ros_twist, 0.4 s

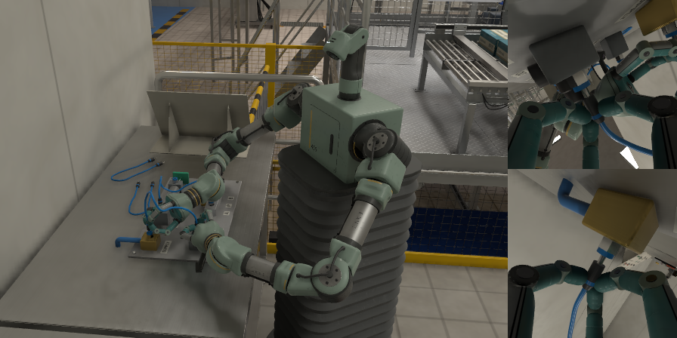R 625 -112 89, 95 26 -20, -26 97 3, 7, tips 0 -14 133, 3 8 131, -8 8 131. L 487 -57 86, 0 -98 -21, 100 1 -4, 7, tips 0 15 131, 3 -8 130, -9 -8 130. Base. Camera 840 1136 912, -37 -81 -46, -91 41 0

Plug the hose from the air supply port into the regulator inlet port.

right_twist: {linear: {x: -0.001, y: 0.001, z: -0.025}, angular: {x: 0.00, y: 0.00, z: 0.00}}
right_gripper: {position: 0.019}
right_thumb: {thumb_x: 0.000, thumb_y: 0.000, thumb_z: 0.000}
right_index: {index_x: 0.000, index_y: 0.000, index_z: 0.000}
right_middle: {middle_x: 0.000, middle_y: 0.000, middle_z: 0.000}
left_twist: {linear: {x: 0.000, y: 0.001, z: -0.025}, angular: {x: 0.00, y: 0.00, z: 0.00}}
left_gripper: {position: 0.012}
left_thumb: {thumb_x: 0.000, thumb_y: 0.001, thumb_z: 0.003}
left_index: {index_x: 0.000, index_y: 0.000, index_z: 0.000}
left_middle: {middle_x: 0.000, middle_y: 0.000, middle_z: 0.000}
cmd_vel: {linear: {x: 0.000, y: 0.000}, angular: {z: 0.000}}
